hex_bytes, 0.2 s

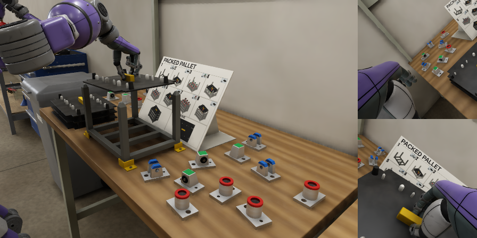R -173 202 931, 1 100 1, 78 -1 63, 11, tips 15 34 123, 23 60 125, 5 60 124, -10 43 56. L -670 142 1404, 1 100 1, -92 1 -39, 96, tips 15 12 123, 21 -106 124, 4 -106 125, -13 -107 122. Base. Camera 451, 0 36 93, 100 0 0

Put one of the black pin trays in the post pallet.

7FF8058837C681A7E4FFF800800800800800800800800800800800800800800800800800800000800800800800800800800800800800800800800800800
